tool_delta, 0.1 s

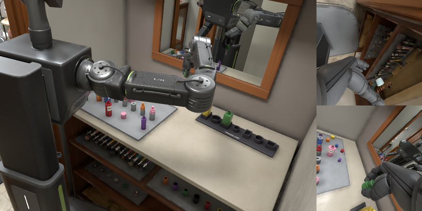R 170 539 1080, -1 100 1, -10 -1 100, 17, tips 13 23 104, 20 51 105, 5 54 105, -9 36 47, -18 36 43. L -426 907 940, 90 -22 37, -25 -97 3, 81, tips 13 10 103, 18 -89 104, 3 -90 105, -11 -90 102, -24 -88 86. Base. Camera 1621, 4 56 83, 100 -8 0

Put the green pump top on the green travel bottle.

R429479495501499508485t501515495i499493498m500493498r500500500l500500500 L500500500500500500500i500500500 B500500500
